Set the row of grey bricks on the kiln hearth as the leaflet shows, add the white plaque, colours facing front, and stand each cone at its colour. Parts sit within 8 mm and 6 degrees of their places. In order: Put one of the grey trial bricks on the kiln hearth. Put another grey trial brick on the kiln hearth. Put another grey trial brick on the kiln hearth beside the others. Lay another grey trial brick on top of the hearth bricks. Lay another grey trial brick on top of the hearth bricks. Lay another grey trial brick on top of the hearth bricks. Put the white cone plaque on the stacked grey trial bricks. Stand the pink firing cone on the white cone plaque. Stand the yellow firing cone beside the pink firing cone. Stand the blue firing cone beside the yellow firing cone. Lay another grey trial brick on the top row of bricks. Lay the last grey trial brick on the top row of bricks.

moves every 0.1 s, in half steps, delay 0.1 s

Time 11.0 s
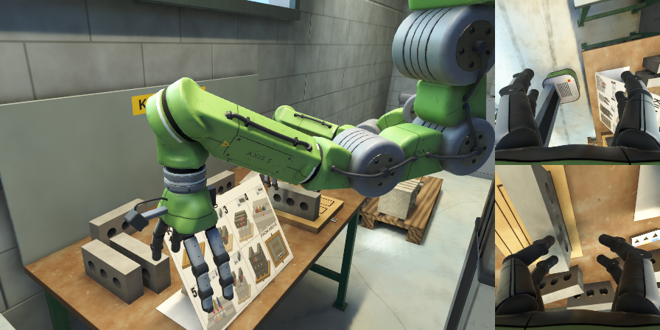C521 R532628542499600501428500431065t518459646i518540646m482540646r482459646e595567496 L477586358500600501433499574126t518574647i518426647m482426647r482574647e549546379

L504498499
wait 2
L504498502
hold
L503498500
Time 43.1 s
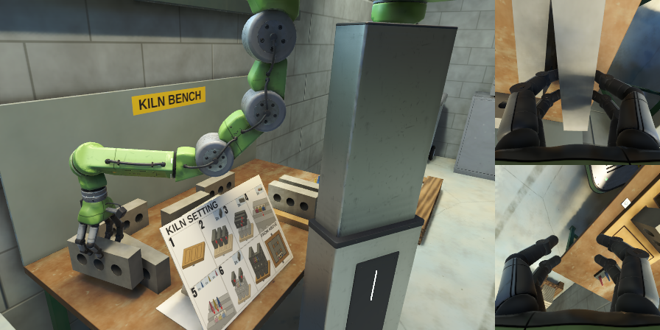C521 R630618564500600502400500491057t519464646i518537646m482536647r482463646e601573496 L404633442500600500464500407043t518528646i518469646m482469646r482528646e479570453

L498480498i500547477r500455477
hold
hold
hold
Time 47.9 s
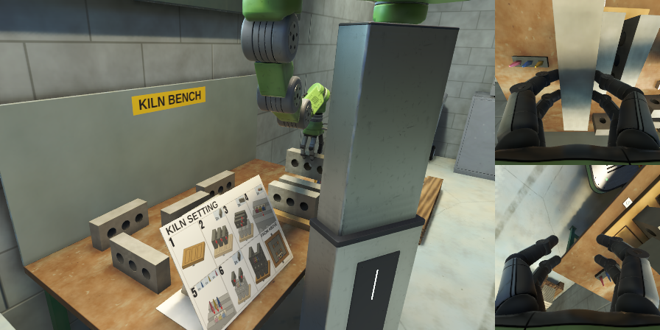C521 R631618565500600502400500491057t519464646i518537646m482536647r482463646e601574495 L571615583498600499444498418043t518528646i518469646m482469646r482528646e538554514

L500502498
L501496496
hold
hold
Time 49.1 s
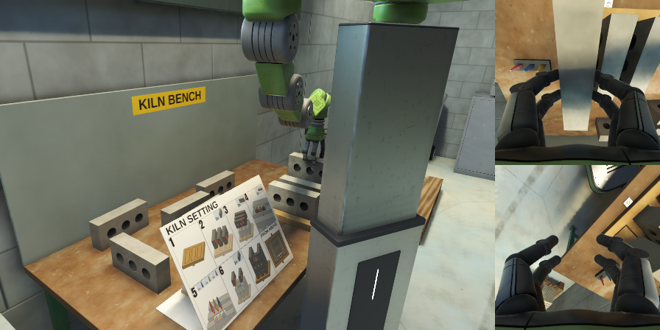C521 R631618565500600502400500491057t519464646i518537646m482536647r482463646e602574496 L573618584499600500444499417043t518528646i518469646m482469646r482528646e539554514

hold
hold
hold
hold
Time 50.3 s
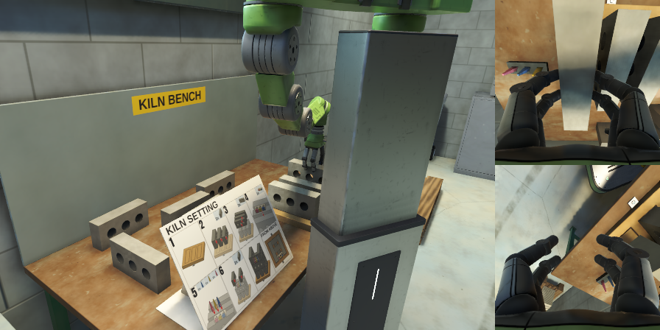C521 R631627565500600502400500491057t519464646i518537646m482536647r482463646e601582496 L572627583499600499444499417043t518528646i518469646m482469646r482528646e539562514

Le501502504
hold
hold
hold
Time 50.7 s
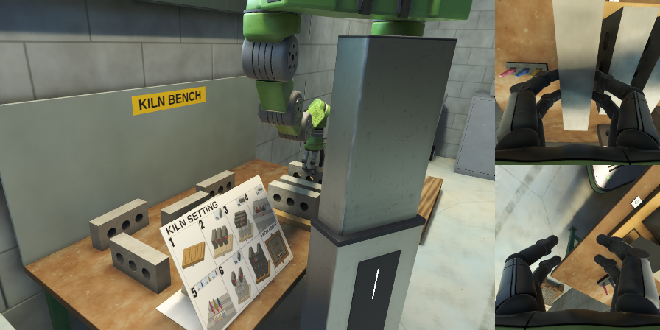C521 R631629565500600502400500491057t519464646i518537646m482536647r482463646e601585496 L573628584499600500443499418043t518528646i518469646m482469646r482528646e539565514

L495506493
L493522492500500498500
L493530492
L497524495500502498500
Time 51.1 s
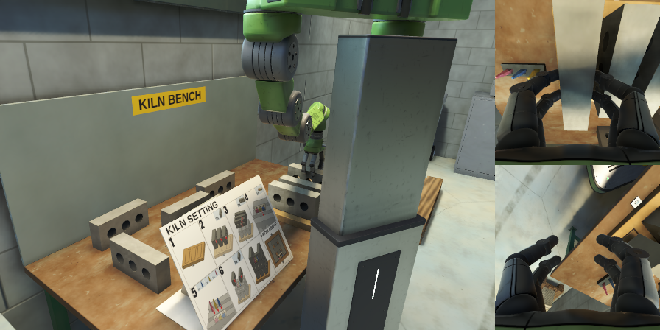C521 R631629565500600502400500491057t519464646i518537646m482536647r482463646e602585496 L572633583499600499443499418043t518528646i518469646m482469646r482528646e538567513

L499516496
L499508496
L500498498
L500494498
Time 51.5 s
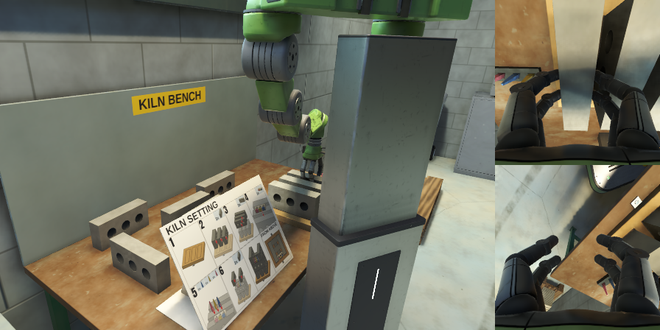C521 R631629565500600502400500491057t519464646i518537646m482536647r482463646e601585496 L572638582500600499443499418043t518528646i518469646m482469646r482528646e538567514

hold
L498494498
hold
hold
L498504498t500482495i500526492m500526492r500475492
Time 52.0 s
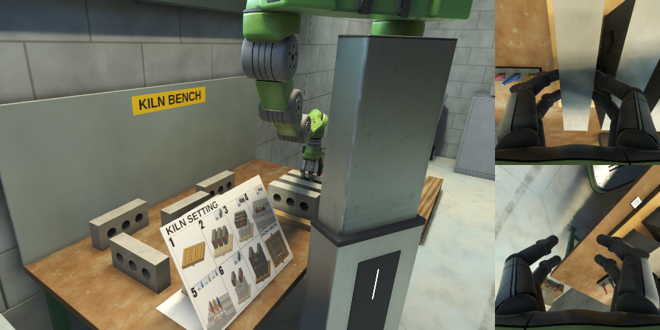C521 R631629565500600502400500491057t519464646i518537646m482536647r482463646e602585496 L572638582500600499443499418043t518528646i518469646m482469646r482528646e538567514

Lt500499500i500501500m500501500r500499500
Lt500501500i500499500m500499500r500501500
Lt500501500i500498500m500498500
Lt500501500i500498500m500498500r500501500
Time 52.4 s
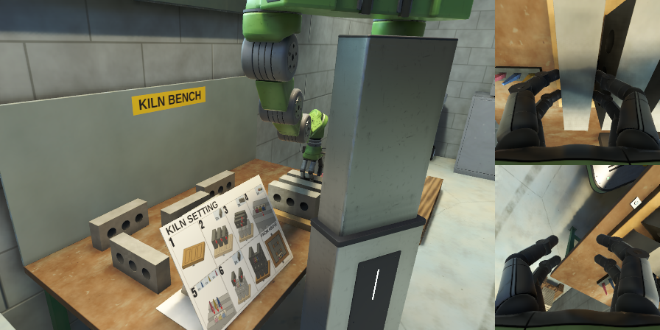C521 R631629565500600502400500491057t519464646i518537646m482536647r482463646e602585496 L572639583500600500443500418048t518531646i518467646m482467646r482532646e538566514

Lt500501500i500498500m500498500r500501500
L499500496t500504500i500496500m500496500r500505500
Lt500505500i500497500m500497500r500506500
Lr500506500
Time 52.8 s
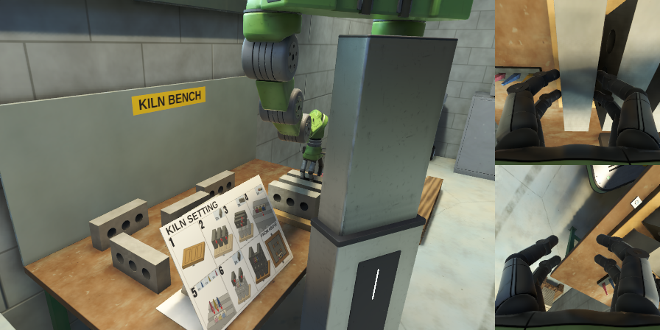C521 R631629565500600502400500491057t519464646i518537646m482536647r482463646e602585496 L572639583500600499443499418054t518534646i518465646m482465646r482533646e539566514

Lt500501500r500506500
L497488493r500507500
L497468493
L488456489r500503500
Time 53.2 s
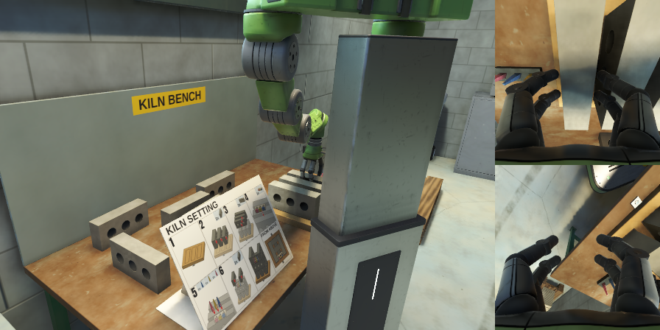C521 R631629565500600502400500491057t519464646i518537646m482536647r482463646e602585496 L572636582500600500443500418057t518537646i518464646m482464646r482539646e538567513

L469454483r500498500
L443460471
L420460462
L403462455
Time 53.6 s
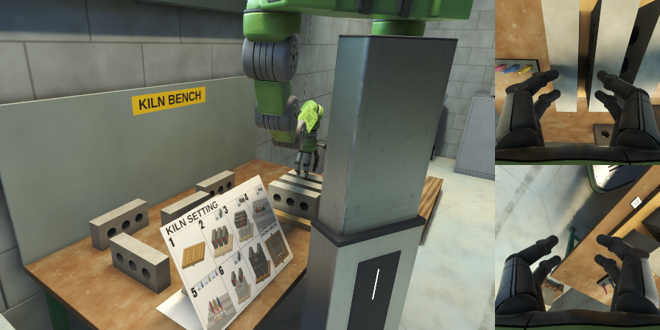C521 R631629565500600502400500491057t519464646i518537646m482536647r482463646e602585496 L561627577501600500443501418057t518536646i518464646m482464646r482537646e531573506

L398466453
L398470453
L398472453
L397474457498508502500
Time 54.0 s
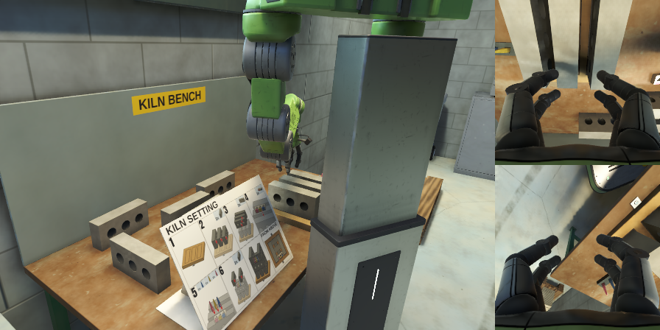C521 R631629565500600502400500491057t519464646i518537646m482536647r482463646e602585496 L539620568501600501443501418057t518536646i518464646m482464646r482537646e521577495

L392478458498520502500
L390482458497528503500
L392486458497534503500
L392488458498538502500
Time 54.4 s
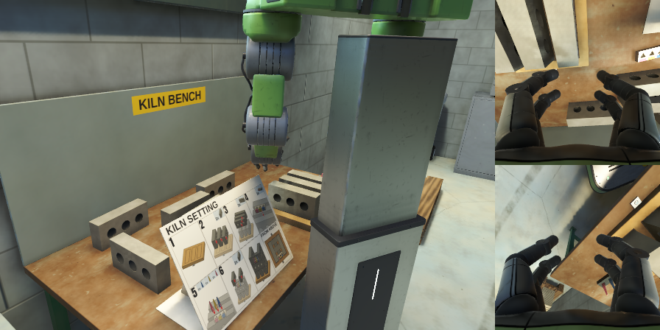C521 R631629565500600502400500491057t519464646i518537646m482536647r482463646e602585496 L520616560501600500431501428057t518536646i518464646m482464646r482537646e515577488

L393492456500542502500
Re500502500 L395492457500544502500e479480467
Re500504500 L394492459500546502500e479476473
L392494460500548502500
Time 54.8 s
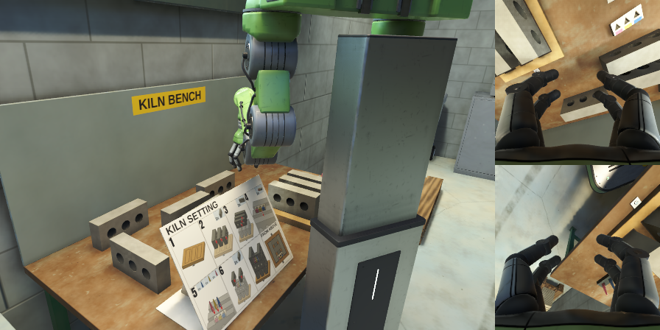C521 R631629565500600502400500491057t519464646i518537646m482536647r482463646e602585496 L497614552501600501412501452057t518536646i518464646m482464646r482537646e509574480

L392496460500550502500
L392498458500550502500
L390500458499550504500
L392504458499550504500
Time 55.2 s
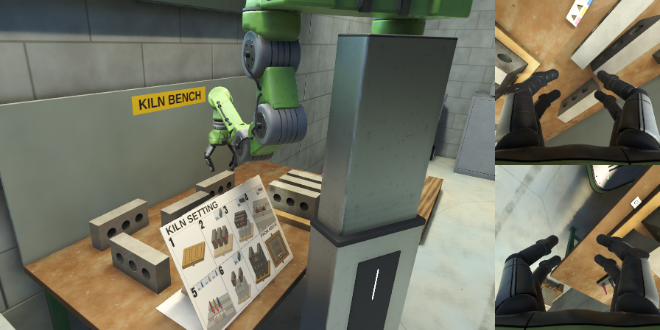C521 R631629565500600502400500491057t519464646i518537646m482536647r482463646e602585497 L474613544501600501401501486057t518536646i518464646m482464646r482537646e505570477

L392506458500548502500
R500498498 L394508459500546502500
L394508461500544502500
L392510458500542502500
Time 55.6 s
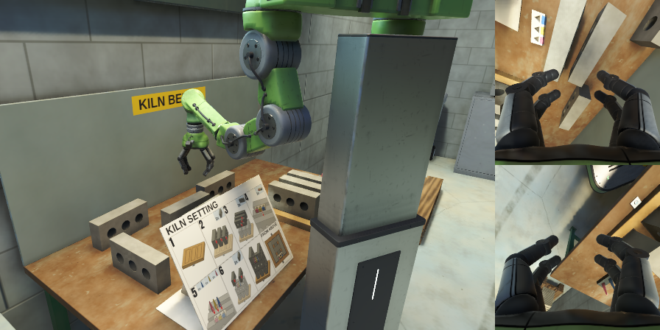C521 R631629565500600502400500491057t519464646i518537646m482536647r482463646e602585497 L448615535501600501403501525057t518536646i518464646m482464646r482537646e497567477

L391510456500538502500
L391512454501532504500
L393514455501526504500
L393518455500518502500
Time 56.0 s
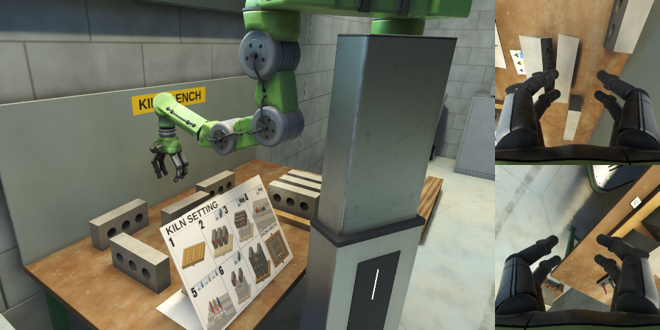C521 R631629565500600502400500491057t519464646i518537646m482536647r482463646e602585497 L425618526501600501412500547057t518536646i518464646m482464646r482537646e486565479

L393520454
L395524455
L397524455
L405524455
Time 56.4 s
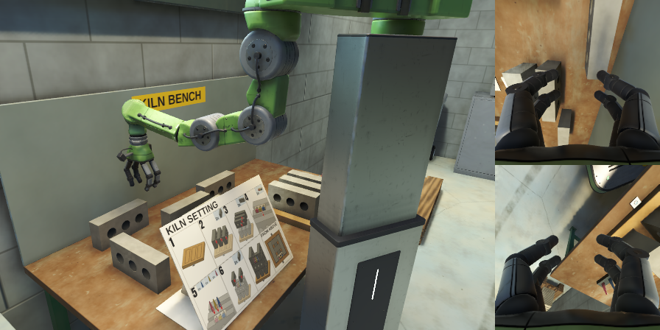C521 R631629565500600502400500491057t519464646i518537646m482536647r482463646e602585497 L403623517502600500414501550057t518536646i518464646m482464646r482537646e471562481

L417522458
L439518469
L461510479
L480504488
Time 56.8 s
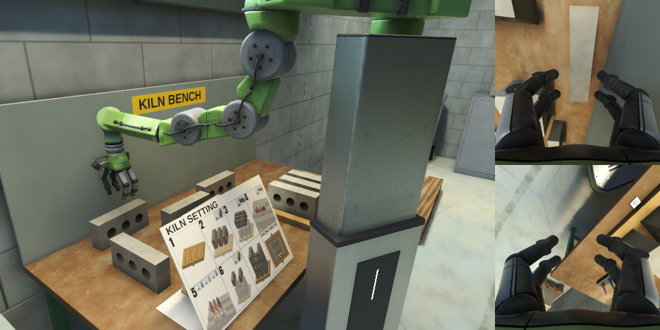C521 R631629565500600502400500491057t519464646i518537646m482536647r482463646e602585497 L390627510501600500414501550057t518536646i518464646m482464646r482537646e461559481

L491500494
L497500497
hold
hold
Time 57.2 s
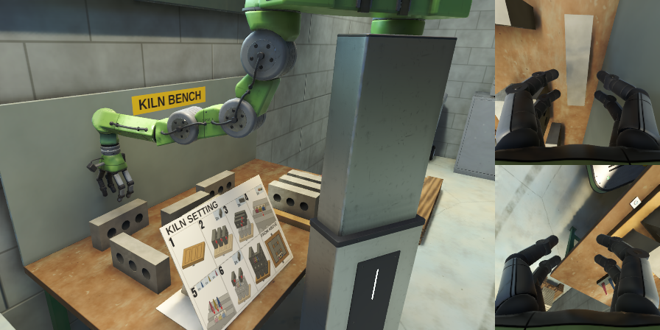C521 R631629565500600502400500491057t519464646i518537646m482536647r482463646e602585496 L387627509500600500414500550057t518536646i518464646m482464646r482537646e459558481

L502498498
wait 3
R502510498e500506500 L502508498e500506502
R502526498e500516500 L502524498e500516502
R502532498e500524500 L502532498e500524502
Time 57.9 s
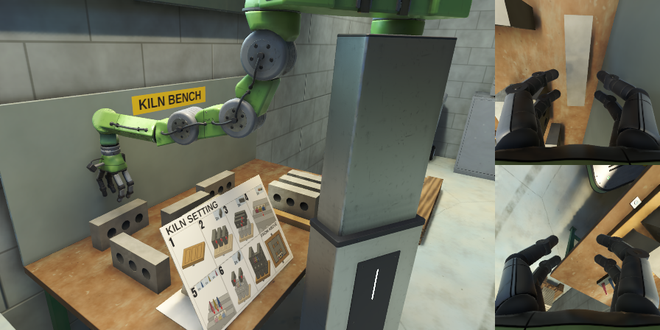C521 R631629565500600502400500491057t519464646i518537646m482536647r482463646e602586496 L387628509500600500414500550057t518536646i518464646m482464646r482537646e459559481

R502530498e500526500 L502528500e500526502
R500526498e500526500 L502522500e500526500
R500526498e500526500 L502522498e500526500
R502524500e502526502 L502524498e500526500
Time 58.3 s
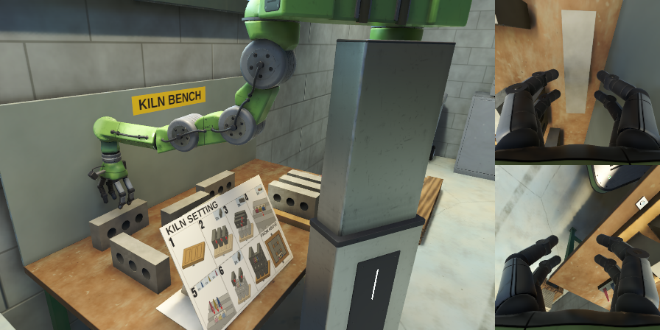C521 R631637565500600502400500491057t519464646i518537646m482536647r482463646e601592496 L387635509500600500414500550057t518536646i518464646m482464646r482537646e459566481

R502516500e501522504 L502516498e500522500
Re502514502 Le500514500
R502500498
hold
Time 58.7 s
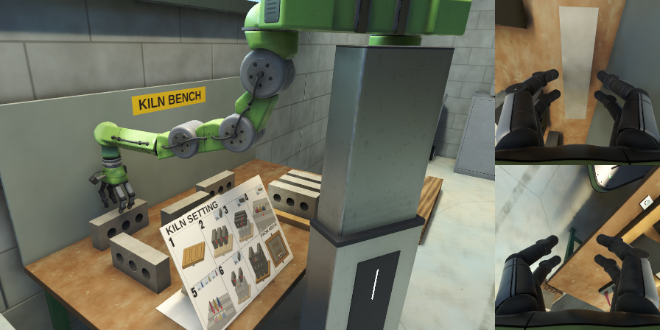C521 R631639565500600502400500491057t519464646i518537646m482536647r482463646e602596496 L387638509500600500414500550057t518536646i518464646m482464646r482537646e459569481

hold
L504486499t500502500i500498500m500498500r500501500
L506474501502502502500t500505500i500495500m500495500r500504500
L504474501
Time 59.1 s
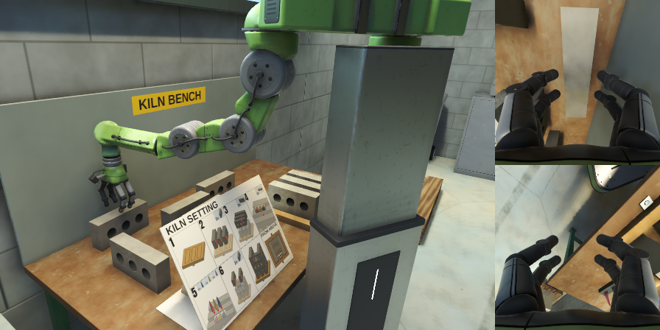C521 R631639565500600502400500491057t519464646i518537646m482536647r482463646e602596496 L388637509500600501414500550059t518537646i518463646m482463646r482537646e459569481

L504484501
L500488500
L500492500
hold
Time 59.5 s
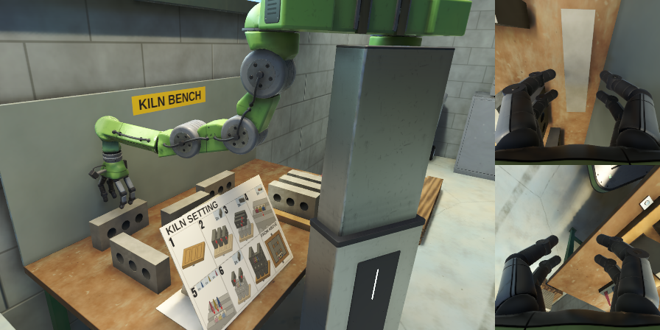C521 R631639565500600502400500491057t519464646i518537646m482536647r482463646e602596496 L388633510499600501414499551066t518541646i518459646m482459646r482541646e460568480

hold
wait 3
L503498497
hold
hold
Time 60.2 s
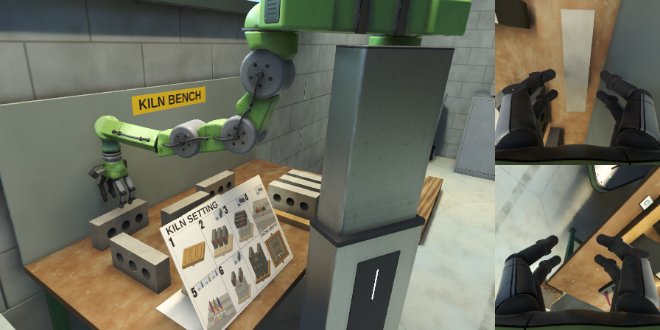C521 R631639565500600502400500491057t519464646i518537646m482536647r482463646e602596496 L388633510499600501414499551066t518541646i518459646m482459646r482541646e460568480

hold
L504522501
L506546501498500500500
L506558501
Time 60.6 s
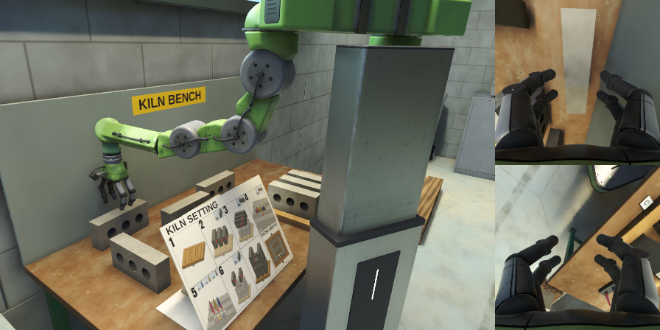C521 R631639565500600502400500491057t519464646i518537646m482536647r482463646e602596496 L388638510500600500414500551066t518541646i518459646m482459646r482541646e460569481

L504556501500500500500
L504542499
L503526497
L500512498
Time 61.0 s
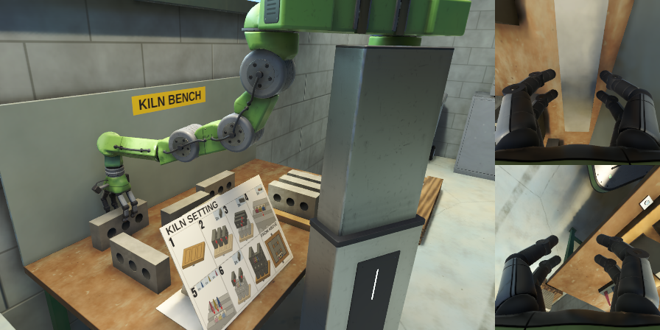C521 R631639565500600502400500491057t519464646i518537646m482536647r482463646e602596496 L389647510500600500414500551066t518541646i518459646m482459646r482541646e459571481

L500506498
hold
hold
hold
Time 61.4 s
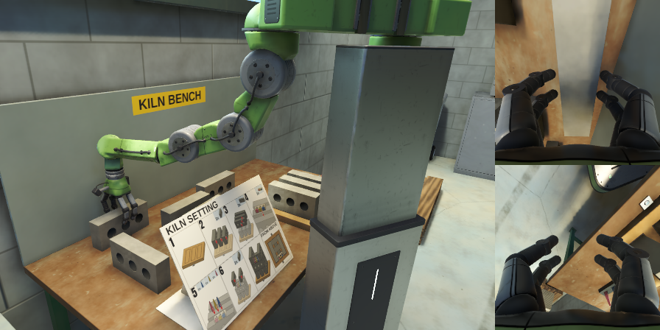C521 R631639565500600502400500491057t519464646i518537646m482536647r482463646e602596496 L388649510500600500414500551066t518541646i518459646m482459646r482541646e459572481

Lt500494500i500506500m500506500r500494500
Lt500489500i500511500m500511500r500489500
Lt500488500i500512500m500512500r500488500
Lt500496500i500505500m500505500r500495500
Lt500486496i500520494m500521494r500479494
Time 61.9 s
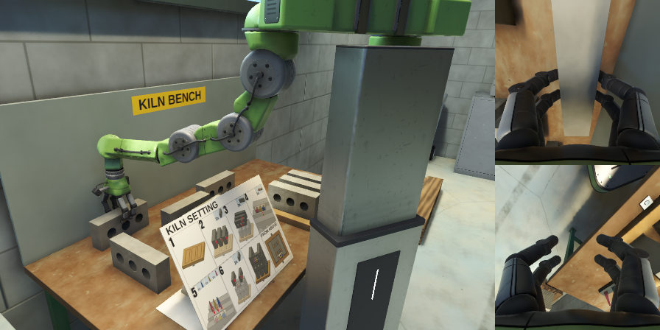C521 R631639565500600502400500491057t519464646i518537646m482536647r482463646e602596496 L388649510500600500414500551048t518532647i518469646m482469646r482532647e459572481

L504498499t500472490i500538485m500538485r500461484
Lt500465484i500547476m500547476r500451475
Lr500452476
L504490499t500466485i500545477
L504480499r500453476
L502458500
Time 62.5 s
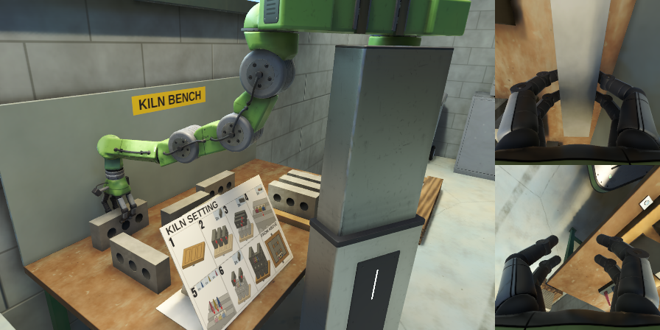C521 R631639565500600502400500491057t519464646i518537646m482536647r482463646e602596496 L388649510500600500414500551043t518530646i518471645m482471646r482530646e460572481

L500430502
L498418502
L500420498
L500440498
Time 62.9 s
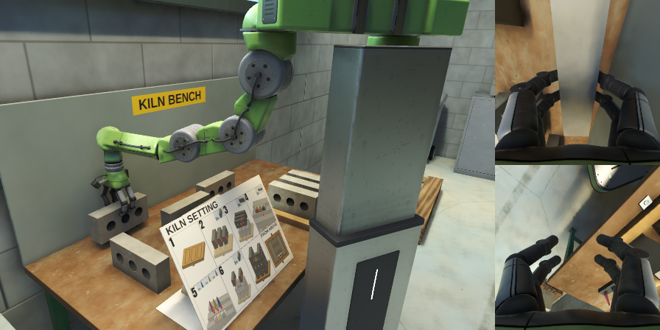C521 R631639565500600502400500491057t519464646i518537646m482536647r482463646e602596496 L389639510500600500414500551043t518530646i518471645m482471646r482530646e461570480

L498460500
L500478500
hold
hold
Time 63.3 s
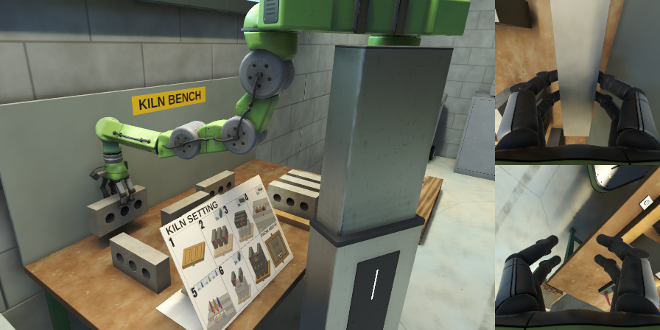C521 R631639565500600502400500491057t519464646i518537646m482536647r482463646e602596496 L388634509500600500414500551043t518530646i518471645m482471646r482530646e461569480

hold
hold
L523474507
L543462518
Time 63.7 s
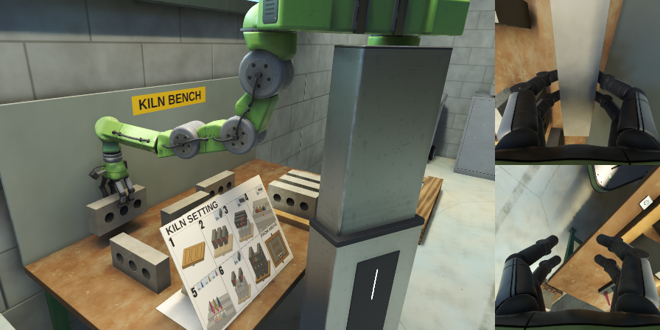C521 R631639565500600502400500491057t519464646i518537646m482536647r482463646e602596496 L388634510500600500414500551043t518530646i518471645m482471646r482530646e461569480

L569448529
L589440535
L600440540
L600446538
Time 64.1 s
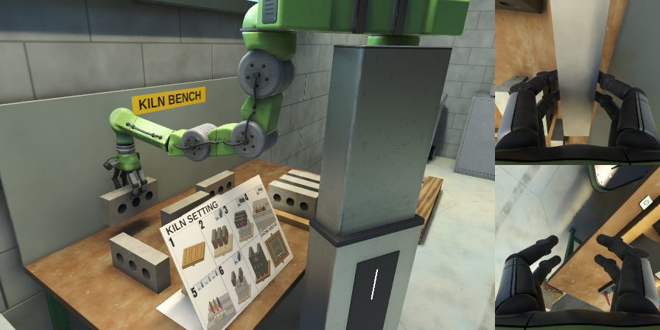C521 R630639565500600502400500491057t519464646i518537646m482536647r482463646e602596496 L401626515499600500414499551043t518530646i518471645m482471646r482530646e471571480

L602450538500502498500
L604454541
L608460540
L611468536
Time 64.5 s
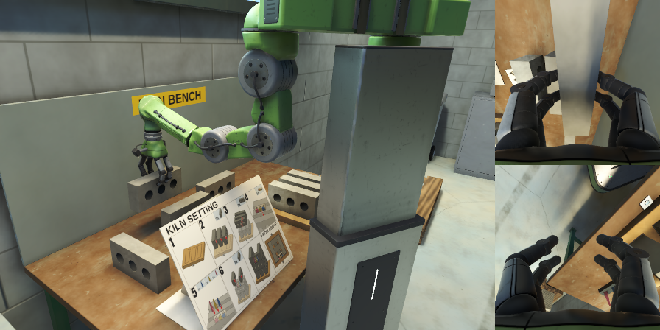C521 R631639565500600502400500491057t519464646i518537646m482536647r482463646e602596496 L424617525499600501414499552043t518530646i518471645m482471646r482530646e487571479

L613474535e554498489
L611474534500502498500e549496490
L611476534e543496489
L613478535498502498500e539496490
